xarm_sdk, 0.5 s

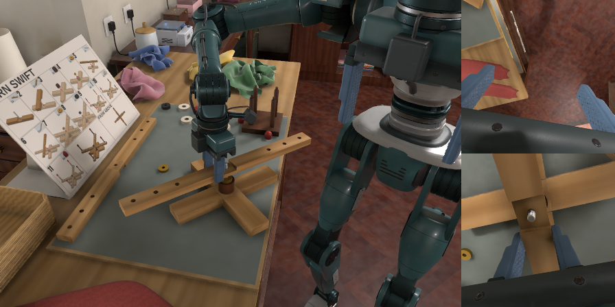R 424 -279 101, 2 -1 -100, 26 97 0, 35. L 503 97 416, 0 0 -100, 0 100 0, 110. Base. Camera 890 199 645, -59 -54 -59, -67 74 0
right.set_servo_cartesian([424.3, -278.7, 101.2, -179.9, 1.0, 164.9])
right.set_gripper_position(274)
left.set_servo_cartesian([502.9, 97.3, 415.9, -180.0, 0.1, -180.0])
left.set_gripper_position(850)
base.move(0.0, 0.0, 0.0)

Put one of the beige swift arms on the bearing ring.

right.set_servo_cartesian([424.7, -278.8, 85.3, -179.9, 0.9, 165.0])
right.set_gripper_position(390)
left.set_servo_cartesian([502.9, 97.2, 416.0, -180.0, 0.1, -180.0])
base.move(-0.1, 0.1, 0.0)
